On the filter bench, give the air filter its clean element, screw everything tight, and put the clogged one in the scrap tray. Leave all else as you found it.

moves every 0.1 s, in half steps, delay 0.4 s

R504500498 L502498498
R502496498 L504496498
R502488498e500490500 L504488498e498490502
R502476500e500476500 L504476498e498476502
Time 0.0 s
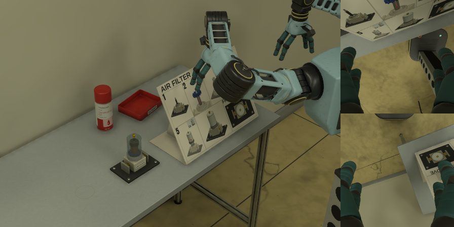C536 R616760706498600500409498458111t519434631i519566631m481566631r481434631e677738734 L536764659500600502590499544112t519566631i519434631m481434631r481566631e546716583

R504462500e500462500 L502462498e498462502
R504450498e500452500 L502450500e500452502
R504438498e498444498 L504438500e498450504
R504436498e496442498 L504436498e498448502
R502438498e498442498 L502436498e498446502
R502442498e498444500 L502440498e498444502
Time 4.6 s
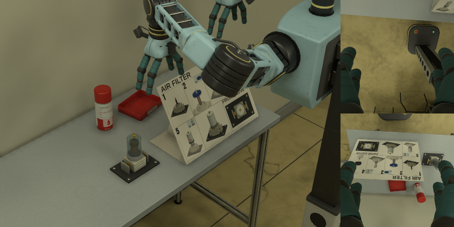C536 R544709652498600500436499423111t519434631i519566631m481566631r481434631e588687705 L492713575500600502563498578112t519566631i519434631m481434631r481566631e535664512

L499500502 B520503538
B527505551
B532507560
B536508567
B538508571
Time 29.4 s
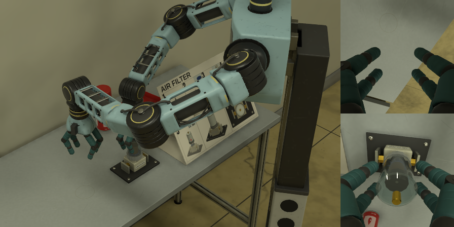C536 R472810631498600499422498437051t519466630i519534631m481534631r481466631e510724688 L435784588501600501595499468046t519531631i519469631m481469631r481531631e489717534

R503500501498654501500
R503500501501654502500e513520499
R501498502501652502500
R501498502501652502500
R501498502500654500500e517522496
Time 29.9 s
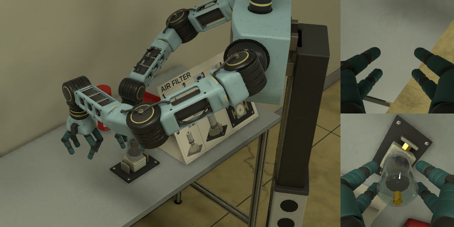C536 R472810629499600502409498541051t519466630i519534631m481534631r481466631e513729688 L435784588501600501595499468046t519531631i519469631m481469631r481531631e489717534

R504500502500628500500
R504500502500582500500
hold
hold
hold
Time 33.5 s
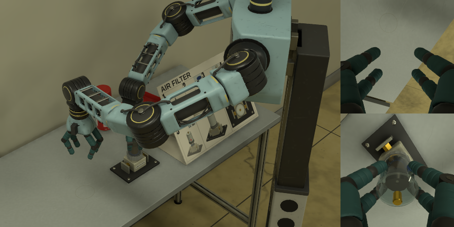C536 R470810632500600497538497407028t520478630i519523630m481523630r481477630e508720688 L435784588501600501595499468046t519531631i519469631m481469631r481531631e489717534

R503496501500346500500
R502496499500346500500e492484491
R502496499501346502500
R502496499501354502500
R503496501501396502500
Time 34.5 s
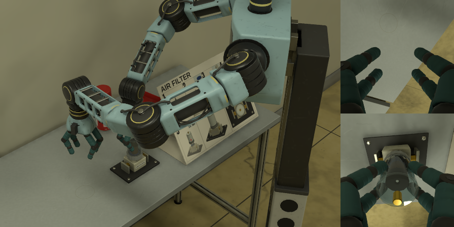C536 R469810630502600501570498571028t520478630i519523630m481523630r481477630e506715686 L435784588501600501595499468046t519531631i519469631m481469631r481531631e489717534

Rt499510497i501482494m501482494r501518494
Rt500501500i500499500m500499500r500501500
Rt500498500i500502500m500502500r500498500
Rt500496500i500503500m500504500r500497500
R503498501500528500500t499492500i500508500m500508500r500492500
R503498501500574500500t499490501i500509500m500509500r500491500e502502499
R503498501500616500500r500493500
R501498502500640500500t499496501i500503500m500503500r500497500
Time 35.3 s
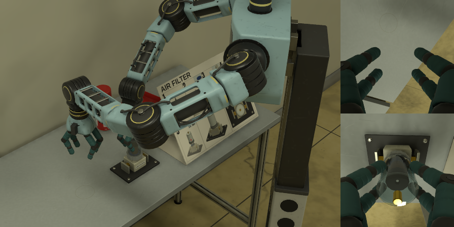C536 R469810629502600501568498573033t520476630i519526631m481526631r481474631e506715686 L435784588501600501595499468046t519531631i519469631m481469631r481531631e489717533

R501500502500650500500
R502500503501652502500e506514501
R503500501500654500500
R503500501500654500500e504512500
R503500501500654500500
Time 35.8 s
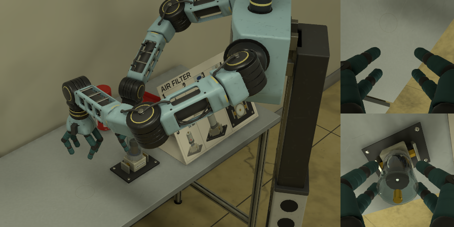C536 R468809630503600499598498518052t519466631i519534631m481534631r481466631e506717687 L435784588501600501595499468046t519531631i519469631m481469631r481531631e489717534

R503500501500654500500
R503498501500654500500e506512501
R503498501500654500500
R504500502500654500500
R502500503500654500500
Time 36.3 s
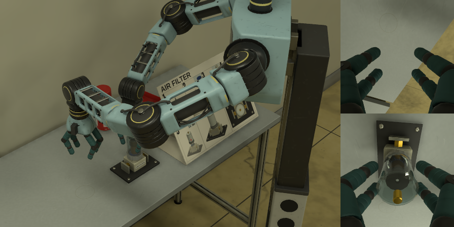C536 R469810632501600498561498421052t518466631i519534631m481534631r481466631e508719687 L435784588501600501595499468046t519531631i519469631m481469631r481531631e489717534

R504500502500654500500e508516502
R503498501500652500500
R503498501501652502500
R503498501501654502500
R503498501501654502500e510518501
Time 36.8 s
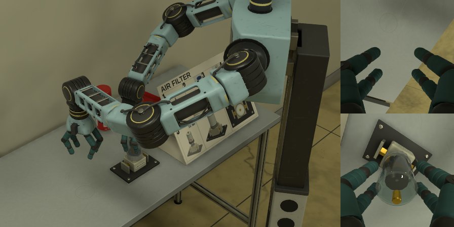C536 R471810632499600499456498410052t518466631i519534631m481534631r481466631e510723688 L435784588501600501595499468046t519531631i519469631m481469631r481531631e489717534

R503498501498654501500
R503500501498654501500
R503500501498654501500e512520500
R502498503500654500500
R503498501500654500500
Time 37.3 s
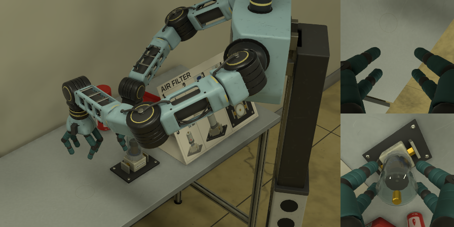C536 R472810630498600501400498498052t518466631i519534631m481534631r481466631e512726689 L435784588501600501595499468046t519531631i519469631m481469631r481531631e489717534

R503498501500654500500
R503500501501652502500e513522494
R504500502501626502500
R503500501501580502500
R503498501500538500500
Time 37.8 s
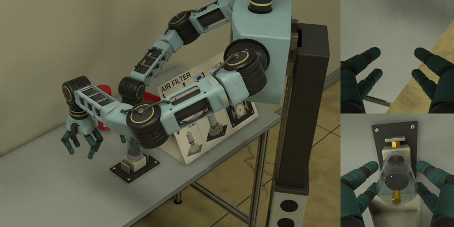C536 R471810629500600502453498588052t518466631i519534631m481534631r481466631e515731689 L435784588501600501595499468046t519531631i519469631m481469631r481531631e489717534

hold
hold
R503500501
Rt500505500i500495500m500495500r500505500
hold
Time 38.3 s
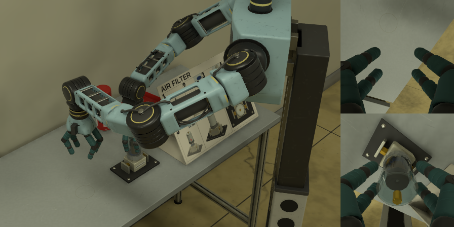C536 R470810629501600502518498598052t518466631i519534631m481534631r481466631e516734689 L435784588501600501595499468046t519531631i519469631m481469631r481531631e489717534

R504498502t500505500i500495500m500495500
Rt500505500i500495500m500495500r500505500
Rt500506500i500495500m500495500r500505500
Rt500506500i500495500m500495500
R503498501500498500500t500501500i500495500m500495500r500505500
Ri500499500m500499500r500505500
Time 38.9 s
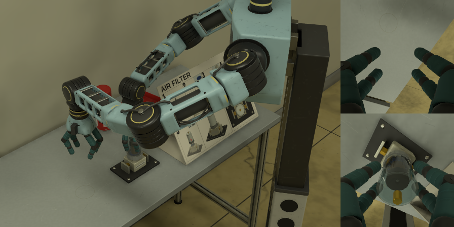C536 R470810629501600502519498598042t518471631i519530631m481530631r481470631e517734689 L435784588501600501595499468046t519531631i519469631m481469631r481531631e489717534

R501498502500490500500t500508498i500491498m500491498r500508498
R501500502500450500500t500521493i500473490m500474490r500526490
R501500502500404500500t500527489i500463483m500464483r500535483
R501498502500370500500e484476501
R501498502500354500500t500527488i500461479m500462480r500537481
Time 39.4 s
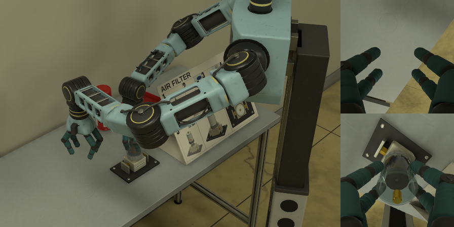C536 R470809629502600502518498598037t518473632i519526631m481526631r481474631e516734689 L435784588501600501595499468046t519531631i519469631m481469631r481531631e489717534

R501498502498348501500t499529486i500458475m500458476r500540477
R501498502498346501500t499531484i500454471m500455472r500544473e484474501
R503498501498346501500
R503498501500348500500
R503498501500348500500i500455471r500543473
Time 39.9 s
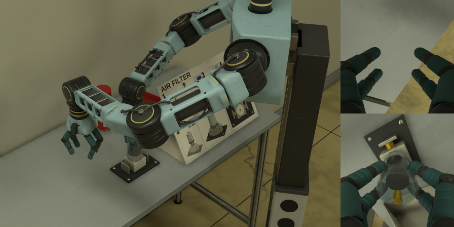C536 R471810629500600503447498584030t519477630i519524631m481523631r481477630e514730689 L435784588501600501595499468046t519531631i519469631m481469631r481531631e489717534

R503498501499346498500e485478495
R503498501499346498500
R503498501500346500500
R503498501500346500500
R503498501500346500500e487480491
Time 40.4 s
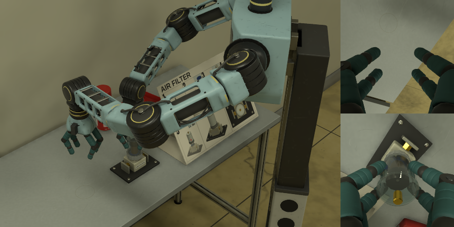C536 R472810631497600501400497491030t519478630i519524631m481523631r481478630e511725689 L435784588501600501595499468046t519531631i519469631m481469631r481531631e489717534

R503498501502346499500
R503498501502346499500
R504498500502346499500
R504496500500346500500e490484492
R504498500500346500500
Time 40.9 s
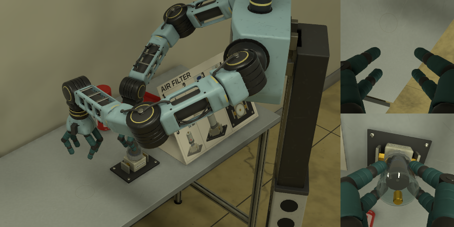C536 R471810632498600498463497407030t519478630i519524631m481523631r481478630e509721689 L435784588501600501595499468046t519531631i519469631m481469631r481531631e489717534

R504498500500346500500
R504498500502346499500
R504498502503346501500e492486491
R504496502501346502500
R504494502500346500500
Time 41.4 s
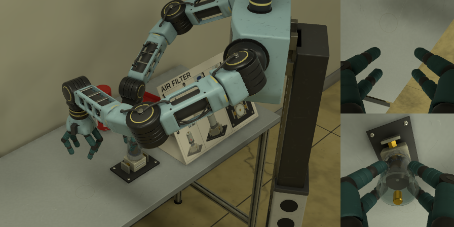C536 R469809632501600497566497425029t519478630i519524631m481523631r481478630e507718688 L434784588501600501595499468046t519531631i519469631m481469631r481531631e489717534

R501492502500348500500e494484494
R501492502500356500500e493484493
R501488502500396500500
R503484501500442500500
hold
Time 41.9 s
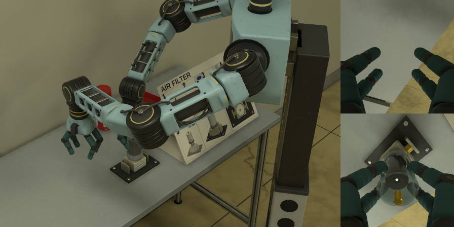C536 R469809630502600500597498524029t519478630i519524631m481523631r481478630e506715687 L435784588501600501595499468046t519531631i519469631m481469631r481531631e489717533

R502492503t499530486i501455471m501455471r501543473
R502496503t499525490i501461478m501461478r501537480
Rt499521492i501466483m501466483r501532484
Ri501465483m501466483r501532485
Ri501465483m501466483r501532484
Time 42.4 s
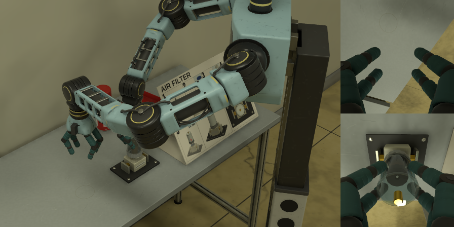C536 R469807629502600501569498573029t519478630i519524631m481523631r481478630e505713687 L435784588501600501595499468046t519531631i519469631m481469631r481531631e489717534

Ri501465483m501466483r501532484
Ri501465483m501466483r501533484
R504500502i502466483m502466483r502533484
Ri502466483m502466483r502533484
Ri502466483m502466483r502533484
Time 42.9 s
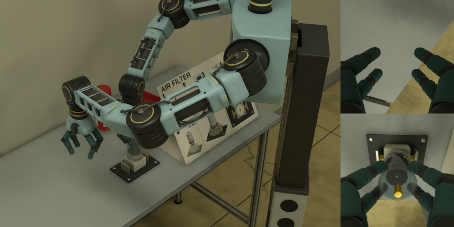C536 R469807629502600501568498573029t520478630i519523631m481523631r481477630e505713687 L435784588501600501595499468046t519531631i519469631m481469631r481531631e489717534

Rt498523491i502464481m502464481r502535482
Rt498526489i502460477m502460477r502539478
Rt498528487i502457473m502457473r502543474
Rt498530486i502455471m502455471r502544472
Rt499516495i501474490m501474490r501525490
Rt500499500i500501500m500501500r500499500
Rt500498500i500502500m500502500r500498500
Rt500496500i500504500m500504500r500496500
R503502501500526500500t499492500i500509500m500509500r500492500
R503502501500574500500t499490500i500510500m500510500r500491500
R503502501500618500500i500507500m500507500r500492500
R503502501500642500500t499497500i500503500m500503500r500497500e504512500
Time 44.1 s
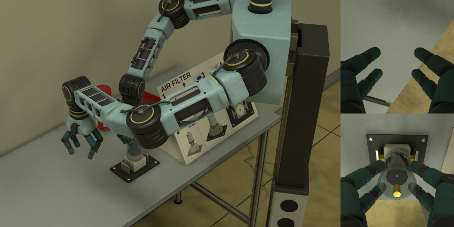C536 R469807630502600501569498573034t520475630i519526631m481526631r481474631e505713687 L435784588501600501595499468046t519531631i519469631m481469631r481531631e489717534

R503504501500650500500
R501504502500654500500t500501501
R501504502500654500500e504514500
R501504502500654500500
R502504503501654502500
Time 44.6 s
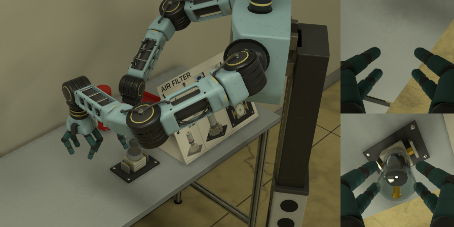C536 R469808631503600499600497507051t519466630i519534631m481534631r481466631e506715687 L435784588501600501595499468046t519531631i519469631m481469631r481531631e489717534

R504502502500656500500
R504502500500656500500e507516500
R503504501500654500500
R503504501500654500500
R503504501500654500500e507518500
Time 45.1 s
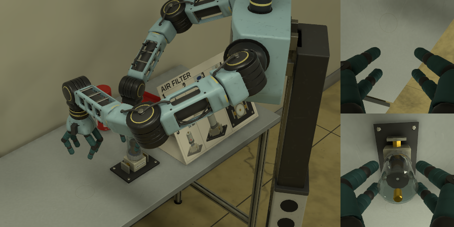C536 R470809633500600498551498414051t519467631i519534631m481534631r481466631e508718688 L435784588501600501595499468046t519531631i519469631m481469631r481531631e489717534

R503502501500628500500
R503502501500582500500
R503500501
hold
hold
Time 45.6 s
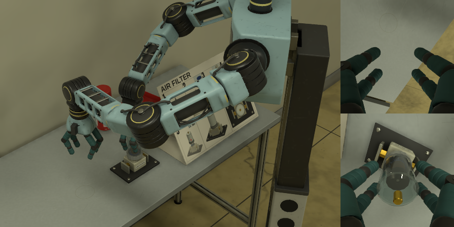C536 R472809632499600499448498414051t519467631i519534631m481534631r481466631e509722688 L435784588501600501595499468046t519531631i519469631m481469631r481531631e489717534

hold
Rt500505500i500495501m500495501r500505501
R500498500
Rt500505500i500495500m500495500r500505500
Rt500505500i500495500m500495500r500505500
Rt500505500i500494500m500494500r500505500
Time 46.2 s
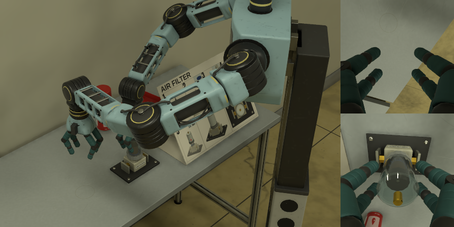C536 R472810632498600499435498424051t519467631i519534631m481534631r481466631e509722689 L435784588501600501595499468046t519531631i519469631m481469631r481531631e489717534

R503498501499498503500t500505500r500505500
Rt500501500i500495500m500495500r500505500
R503498501500490500500t500507499i500490498m500491498r500509498
R503500501500450500500t500519493i500471489m500472489r500528489
R503500501500404500500t500530486i500458476m500458476r500542477
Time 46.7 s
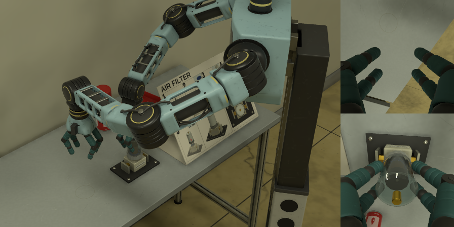C536 R472810632498600499435498424036t519474631i519526631m481526631r481473631e509722688 L435784588501600501595499468046t519531631i519469631m481469631r481531631e489717534

R503498501500368500500t499525489i500462480m500463481r500538481e491484494
R503496501500350500500t497526488i500458476m500462478r500540478
R504496502501340502500t494526487i500455472m500460475r500544473
R500496504500336500500t494524486i500458472m500457472r500548471
R493496507500336500500t494519488i500463475r500551470e490480492
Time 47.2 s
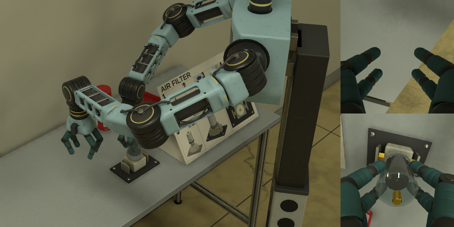C536 R471810632498600498461497408029t523479630i519524631m481521630r481477630e509721688 L434784588501600501595499468046t519531631i519469631m481469631r481531631e489717534

R486494504500336500500t496514490i500469478r500554469e489478490
R482492502500336500500t496510493i500472480e488478489
R491498501502338499500e492484491
R492496498500340500500e494488490
R492494495500342500500
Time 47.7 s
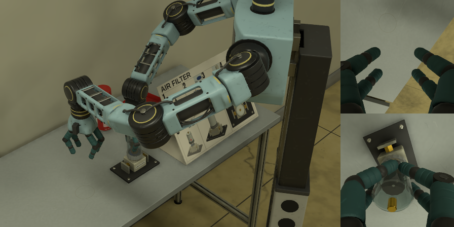C536 R471810632499600497562498421000t521496624i519507625m481522630r481466632e507718687 L436783589501600501595499468046t519531631i519469631m481469631r481531631e489717534

R496494493500344500500
R497492492501352502500e493486493
R499486491501394502500
R502480492501440502500
hold
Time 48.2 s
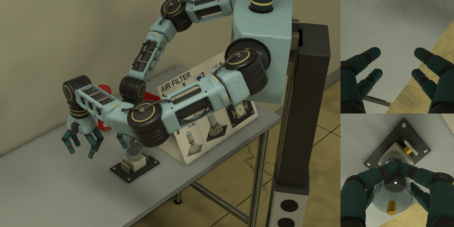C536 R469809632503600499597497523000t521496624i519507625m481522630r481466632e506716687 L435784589501600501595499468046t519531631i519469631m481469631r481531631e489717534

hold
hold
hold
hold
R503494501
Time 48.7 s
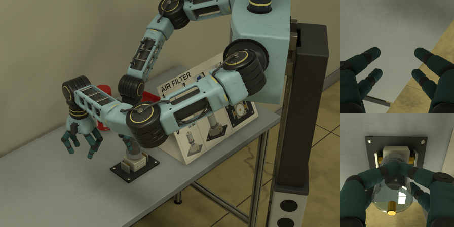C536 R469808631502600501568497573000t521496624i519507625m481522630r481466632e505713687 L434784589501600501595499468046t519531631i519469631m481469631r481531631e489717533

R500490507
R499480510
R499472513
R499454510
R499438506
R500430500
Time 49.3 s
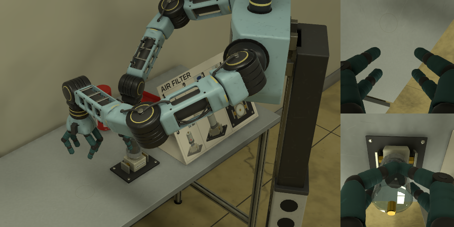C536 R468806631502600501568498573000t521496624i519507625m481522630r481466632e505712688 L435784588501600501595499468046t519531631i519469631m481469631r481531631e489717533

R502432499
R502452499
hold
hold
hold
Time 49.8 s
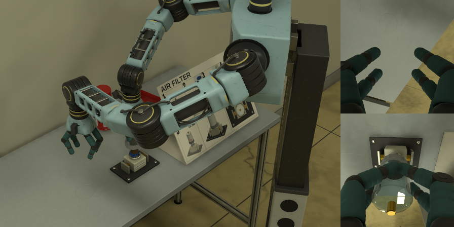C536 R468796632502600501568498573000t521496624i519507625m481522630r481466632e505706692 L435784588501600501595499468046t519531631i519469631m481469631r481531631e489717534

hold
hold
R492490517500508500500e502492506 L518502517500504500500t500497499i500504499m500504499r500496499
R480484536500516500500e505486518 L536506538500506500500t500493499i500510499m500510499r500490499
R464484570498528501500e511488536 L560512568500510500500t500497500i500504500m500504500r500496500
R457488601498538501500e519492552 L578518593500514500500t500501501i500498501m500498501r500502501
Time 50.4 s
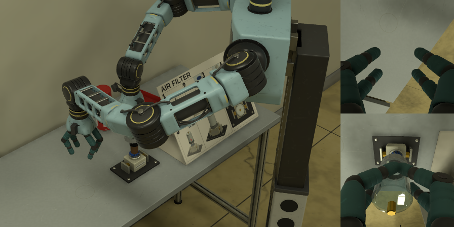C536 R468792632502600501568497573000t521496624i519507625m481522630r481466632e505705693 L435784588501600501595499468046t519531631i519469631m481469631r481531631e489717534

R467492630500548500500e532492572 L590520608500516500500
R486496649500552500500e543488586 L596522614500518500500
R513500655500554500500e557488597 L599522617502518499500t500501500i500498500m500498500r500502500
R535510651500554500500e562490593 L599528617502518499500
R547538636500548500500 L596536610502516499500
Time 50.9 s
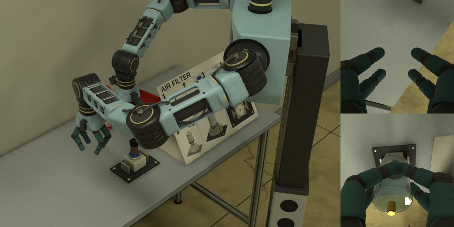C536 R462789644502600500579498561000t521496624i519507625m481522630r481466632e508702701 L444786599501600501592499462039t519528631i519473631m481473631r481527631e489720538

R546570617502542499500 L588544598500516500500
R537606588502532499500t498508495i500474482 L565548572
R524628560502522499500 L542550547503508501500
R516626533 L520536520
R510610512e490558466 L509518506
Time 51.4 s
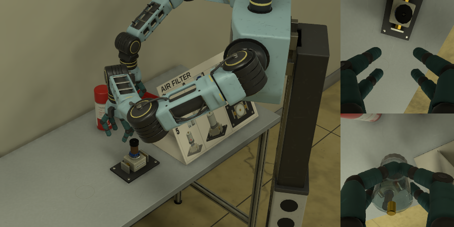C536 R465793675502600499596498528000t521497624i519507625m481522630r481466632e520702719 L464792623502600500587499451044t519530631i519470631m481470631r481530631e489726552

R506580501
R502554496
R502536496 L503500498500500500500
R501526494
R502518496
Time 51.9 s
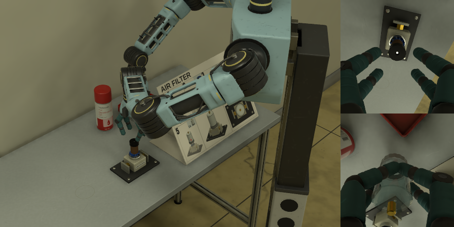C536 R469817686503600499599497515000t521497624i519507625m481522630r481466632e521714716 L470800631501600501585499447044t519530631i519470631m481470631r481530631e491729557

L502498499
hold
hold
hold
hold
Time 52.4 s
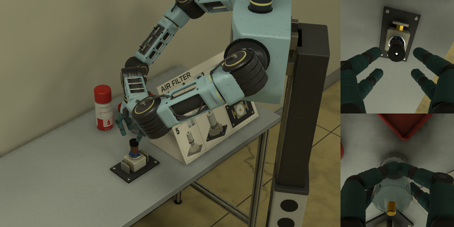C536 R469823685503600499599498516000t521497623i519507625m481522630r481466632e520717714 L471800632501600501585499447044t519530631i519470631m481470631r481530631e491729558

hold
L500500496
hold
L500500496
hold
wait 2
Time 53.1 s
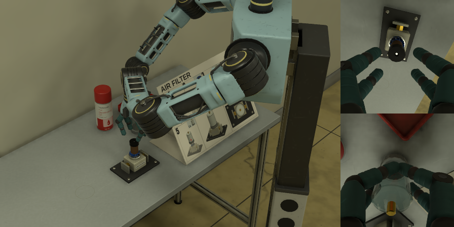C536 R469823685502600499599498516000t521497624i519507625m481522630r481466632e520717714 L471800631501600501585499447044t519530631i519470631m481470631r481530631e491729558

R501504497t499504497i500486492m500475489r500533490 L500522500500492500500t500496499i500505499m500505499r500495499
R502504499t500501500i500500499m500501500r500501500 L498542501500486500500t500487496i500518495m500518495r500481495
R501502502t500498500i500502500m500502500r500498500 L498554501t500495499i500507499m500507499r500493499
Rt500496501i500504501m500504500r500496500 L498550501t500487497i500520494m500520494r500480494
R501500502t499482504i500514503m500510500r500491499 L503534501t500504502i500494502m500494502r500506502
R501496502t499461506i500529505m500525500r500478498
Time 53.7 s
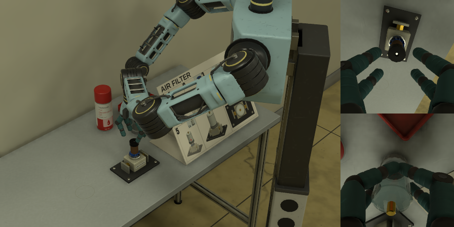C536 R469823685502600499599498516000t521496623i519507625m481522630r481465632e520717714 L470803631502600501586499450035t519526630i519474630m481474630r481526630e492730559

R502478499t498455505i500533505r500476498 L503506498r500512503
R501456497t498472503i500527503m500516500r500487499
R501432494t499490501i500516501m500506500r500500499 Lr500503501
R503418493i500508500r500508500
R500422486r500510500e500456519
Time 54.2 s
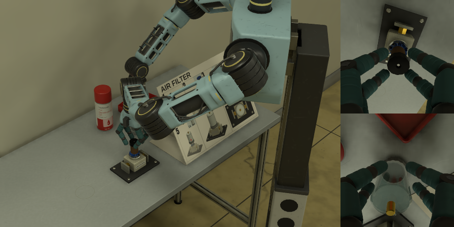C536 R469823686503600499599498516051t520463630i519531630m481541631r481446631e521717714 L470810632502600501588499452031t519524631i519477630m481477630r481523630e493732561

R497434481i500502500
R496458483
hold
R501492494
hold
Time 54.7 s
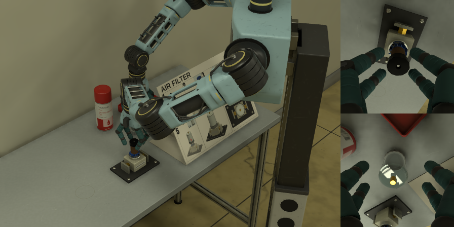C536 R469809685502600499599498516077t519453631i519546631m481548631r481450631e522709719 L470810632501600501588499452034t519525631i519475631m481475631r481526631e493732561

hold
hold
hold
R501498497 L503498498
R501498494
hold
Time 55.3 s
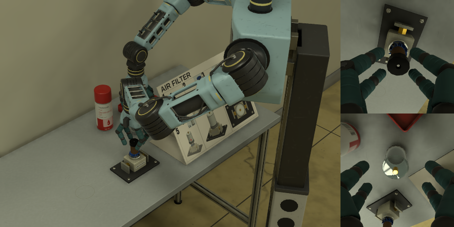C536 R468806683503600499599498516078t519453631i519547631m481548631r481452631e521707719 L470810632501600501588499452034t519525631i519475631m481475631r481526631e493732561

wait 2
R502498499 L503500498500498500500t500495500i500504500m500504500r500494500
L502500496
L501500497t500495500i500504500m500504500r500494500
Lt500495500i500504500m500504500r500494500
Lt500495500i500504500m500504500r500494500
Lt500495500i500504500m500504500r500494500
